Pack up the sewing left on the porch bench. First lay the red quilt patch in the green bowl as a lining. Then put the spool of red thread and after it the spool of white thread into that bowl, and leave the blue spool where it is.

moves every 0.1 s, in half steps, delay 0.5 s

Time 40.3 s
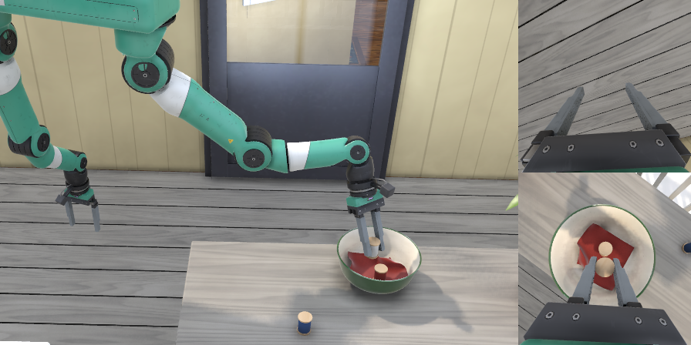C534 R579742521523590462414500449030e505684544 L372813629500600500405500531080e359707589

R500544500
R500534500500502500500
R500526500500502500515
hold
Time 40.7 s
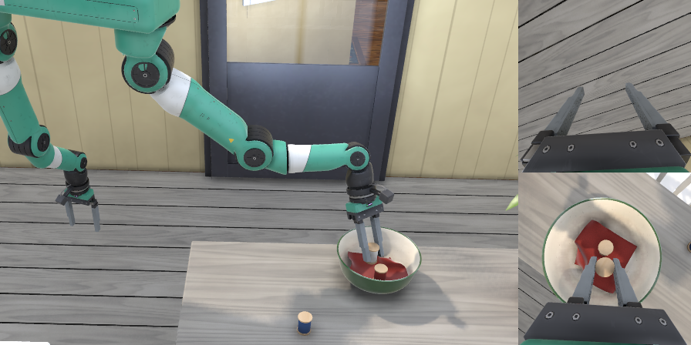C534 R579747521523590462414500449030e505683544 L372813629500600500405500531080e359707589

hold
hold
hold
hold
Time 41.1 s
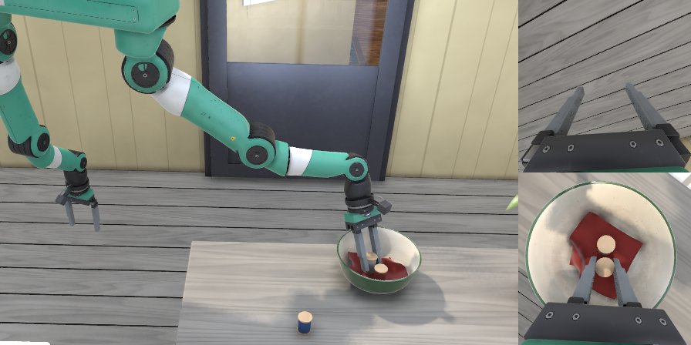C534 R579754521522590462414500449030e507682544 L372813629500600500405500531080e359707589

R500498500
R500484500
R500464500
R500436500
R500412502500500500535
R497394504
